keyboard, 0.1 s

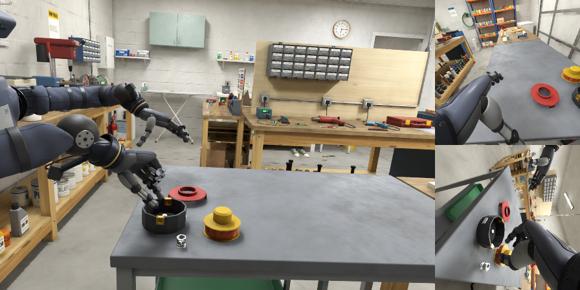R -120 280 614, 63 78 -3, 9 -3 100, 14, tips 15 26 125, 15 67 125, 6 43 74, -10 40 66, -21 39 60. L -163 242 954, 24 87 -44, -95 11 -30, 96, tips 15 31 112, 21 -124 112, 4 -125 113, -13 -124 109, -29 -120 89. Camera 371, 1 24 97, 100 -6 0

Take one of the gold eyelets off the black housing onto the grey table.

R> a1 w1 k1 q1 x1
